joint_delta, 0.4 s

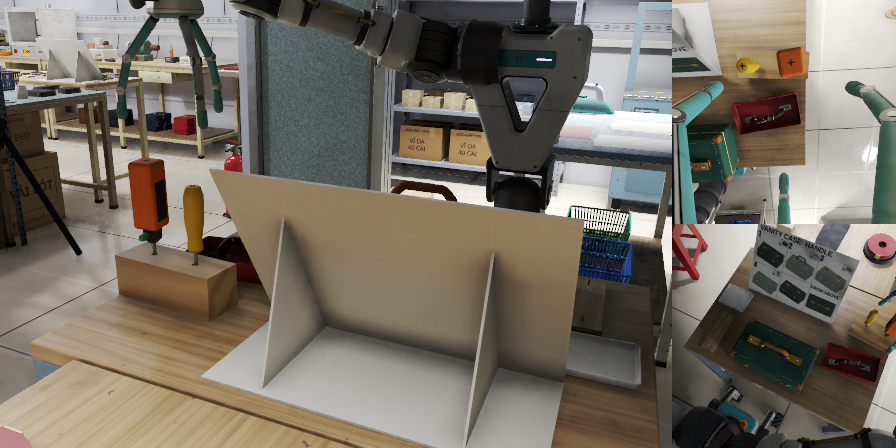R joints 128 55 -108 64 -78 104 -53, 612 -427 1069, 1 0 -100, -50 -87 0, 172, tips 0 -92 200, 80 46 199, -80 46 200. Torso joints 261. Camera 1371 242 1222, -84 -43 -32, -46 89 1

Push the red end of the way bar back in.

R528560513607501527554503t500495500i503502500m497502500
